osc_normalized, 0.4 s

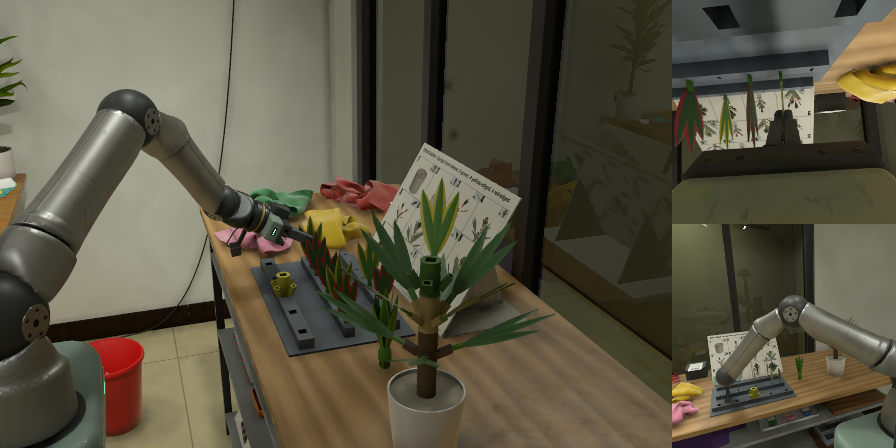R 585 494 94, 87 0 -50, 0 100 0, 2. Base. Camera 230 -918 703, 26 89 -37, 96 -29 -2

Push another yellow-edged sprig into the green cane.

[-0.002, -0.001, 0.188, 0.009, 0.015, -0.001, 1.00, 0.000, 0.000, 0.000]
